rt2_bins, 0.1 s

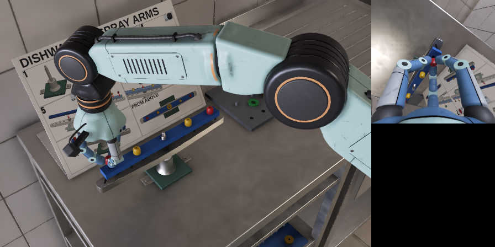R 457 456 141, 0 0 -100, 98 22 0, 10, tips 0 -12 145, 12 6 146, -12 6 146. Camera -117 537 775, 66 -29 -70, -42 -91 -2

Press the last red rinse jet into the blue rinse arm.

0 128 128 128 128 128 128 255 128 128 128 128 128 128 128 128 128
